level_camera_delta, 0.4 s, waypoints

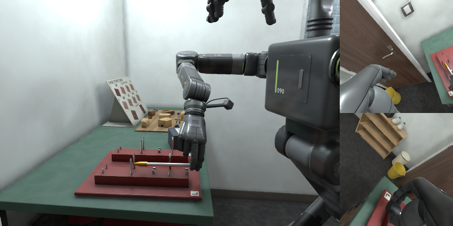R 72 282 595, -10 99 1, -6 0 -100, 19, tips 15 29 124, 23 63 125, 7 63 125, -10 43 55, -22 42 51. L 131 -83 430, 0 100 0, 97 0 25, 96, tips 15 12 123, 21 -106 124, 4 -106 125, -13 -107 122, -28 -104 102. Base. Camera 361, 0 22 98, 100 0 0

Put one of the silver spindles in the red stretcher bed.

R499509504500502499485t503532487i498482493m498484492r500500500l500500500 L500500500 B500500500
